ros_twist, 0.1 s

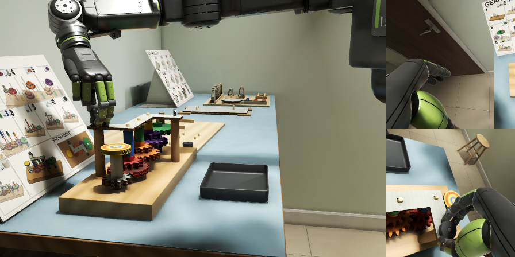R 562 -301 971, 0 -1 -100, -28 96 -1, 22, tips 17 30 124, 24 66 125, 7 67 125, -10 43 56, -22 42 51. L 423 -46 1273, 0 0 -100, -100 0 0, 96, tips 15 12 123, 21 -106 124, 4 -106 125, -13 -107 122, -28 -104 102. Base. Camera 665 493 1108, -35 -91 -20, -93 36 0

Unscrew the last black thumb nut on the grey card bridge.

right_twist: {linear: {x: 0.001, y: -0.002, z: 0.003}, angular: {x: -0.02, y: -0.02, z: -0.12}}
right_gripper: {position: 0.024}
right_thumb: {thumb_x: 0.016, thumb_y: -0.034, thumb_z: 0.006}
right_index: {index_x: 0.005, index_y: 0.029, index_z: 0.004}
right_middle: {middle_x: 0.002, middle_y: 0.030, middle_z: 0.005}
right_ring: {ring_x: 0.000, ring_y: 0.000, ring_z: 0.000}
right_little: {little_x: 0.000, little_y: 0.000, little_z: 0.000}
left_twist: {linear: {x: 0.005, y: 0.003, z: -0.001}, angular: {x: 0.00, y: 0.00, z: 0.00}}
left_gripper: {position: 0.096}
left_thumb: {thumb_x: 0.000, thumb_y: 0.000, thumb_z: 0.000}
left_index: {index_x: 0.000, index_y: 0.000, index_z: 0.000}
left_middle: {middle_x: 0.000, middle_y: 0.000, middle_z: 0.000}
left_ring: {ring_x: 0.000, ring_y: 0.000, ring_z: 0.000}
left_little: {little_x: 0.000, little_y: 0.000, little_z: 0.000}
cmd_vel: {linear: {x: 0.000, y: 0.000}, angular: {z: 0.00}}
